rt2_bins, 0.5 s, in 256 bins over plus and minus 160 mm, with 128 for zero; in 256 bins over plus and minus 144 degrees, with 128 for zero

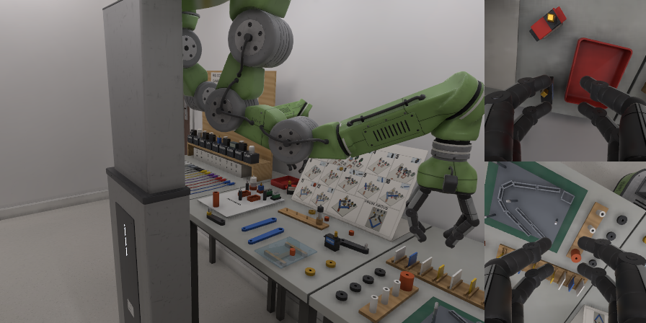R 241 -550 194, 0 0 -100, -45 89 0, 30, tips 18 -23 146, 18 23 147, -18 23 147, -18 -23 147. L 634 175 91, -1 0 -100, -20 98 0, 33, tips 18 24 147, 18 -25 147, -18 -25 146, -18 25 147. Base. Camera -405 -783 480, 59 77 -25, 80 -60 2

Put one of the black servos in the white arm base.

0 125 128 129 128 128 128 195 128 128 128 128 128 128 128 128 128 128 128 128 125 128 130 128 128 128 188 128 128 128 128 128 128 128 128 128 128 128 128 150 127 128
